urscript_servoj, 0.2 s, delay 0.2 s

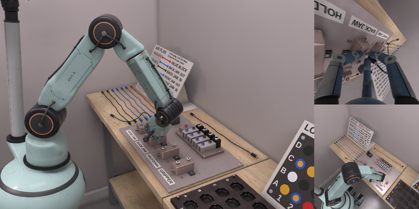R joints 35 25 118 52 61 -153, 372 -83 66, 17 65 -74, 13 73 67, 16, tips 0 -19 147, 13 10 148, -10 8 150. Torso joints 255. Camera -279 -1015 755, 53 73 -44, 81 -59 -2
servoj([0.6050, 0.4425, 2.0595, 0.9132, 1.0650, -2.6781])
rq_move(226)
set_thumb([0.000, -0.019, 0.147])
set_index([0.013, 0.010, 0.148])
set_middle([-0.010, 0.008, 0.150])
set_torso([0.255])

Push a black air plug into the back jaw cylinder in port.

servoj([0.6080, 0.4443, 2.0607, 0.9123, 1.0652, -2.6816])
rq_move(253)
set_thumb([0.000, -0.020, 0.147])
set_index([0.009, 0.008, 0.147])
set_middle([-0.005, 0.007, 0.148])
